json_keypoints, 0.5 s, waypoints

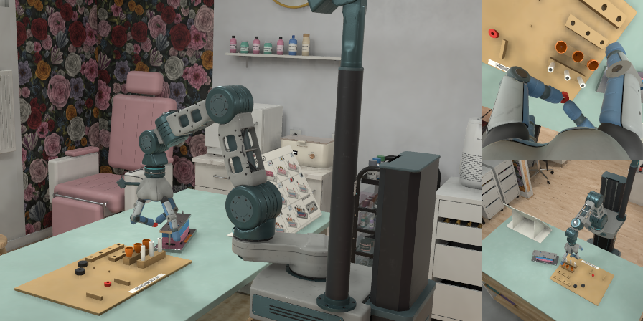R 558 34 966, 1 0 -100, -25 -97 0, 10, tips 0 -14 127, 103 0 153, 0 15 127, -102 0 153. Base. Camera -502 1385 1522, 49 -85 -20, -86 -50 3
{"arm": {"points": [557.3, 33.7, 1086.1, 561.9, 48.2, 966.1, 554.4, 19.6, 966.0], "thumb": [0.0, -13.6, 127.0], "index": [102.9, 0.0, 153.0], "middle": [0.0, 15.1, 126.8], "ring": [-102.2, 0.0, 153.3]}, "base": [0.0, 0.0, 0.000]}

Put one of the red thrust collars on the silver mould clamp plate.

{"arm": {"points": [595.0, -72.3, 1071.4, 597.9, -62.8, 951.4, 592.4, -82.0, 951.4], "thumb": [0.0, -12.3, 125.8], "index": [103.3, 0.0, 152.6], "middle": [0.0, 12.6, 124.7], "ring": [-102.9, 0.0, 153.1]}}
